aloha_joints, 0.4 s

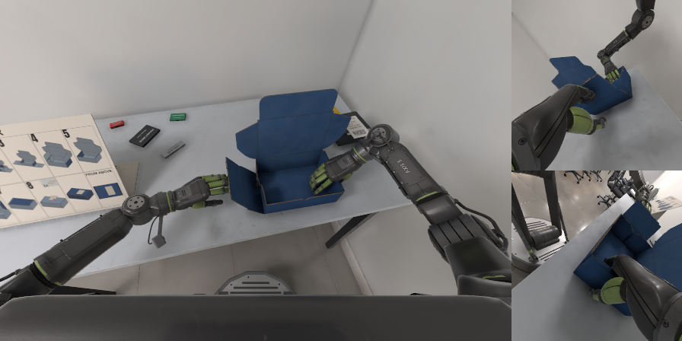R joints 35 39 -32 74 -96 93 86, 446 -266 816, 2 0 -100, -30 95 -1, 55, tips 15 39 125, 23 109 123, 5 110 124, -15 109 121, -29 105 102. L joints 2 52 -35 108 128 -29 -91, 374 110 857, 27 -59 -76, -32 69 -65, 52, tips 19 -37 125, 21 -105 124, 7 -102 127, -13 -107 122, -28 -104 102. Torso joints 459. Base. Head 0 55. Camera 93 1 1417, 57 0 -82, 0 -100 0
[0.043, 0.899, -0.608, 1.884, 2.227, -0.500, -1.586, 0.54, 0.019, -0.037, 0.125, 0.021, -0.105, 0.124, 0.007, -0.102, 0.127, -0.013, -0.107, 0.122, -0.028, -0.104, 0.102, 0.608, 0.680, -0.558, 1.285, -1.671, 1.628, 1.509, 0.57, 0.015, 0.039, 0.125, 0.023, 0.109, 0.123, 0.005, 0.110, 0.124, -0.015, 0.109, 0.121, -0.029, 0.105, 0.102, 0.459, 0.000, 0.000, 0.000, 0.000, 0.961]

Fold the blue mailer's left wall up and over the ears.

[0.233, 0.946, -0.752, 1.941, 2.101, -0.466, -1.363, 0.53, 0.019, -0.037, 0.125, 0.022, -0.105, 0.125, 0.007, -0.102, 0.127, -0.013, -0.107, 0.122, -0.028, -0.105, 0.102, 0.600, 0.673, -0.573, 1.275, -1.694, 1.613, 1.503, 0.54, 0.016, 0.040, 0.125, 0.023, 0.108, 0.123, 0.007, 0.104, 0.128, -0.016, 0.109, 0.121, -0.029, 0.106, 0.101, 0.459, 0.000, 0.000, 0.000, 0.001, 0.961]
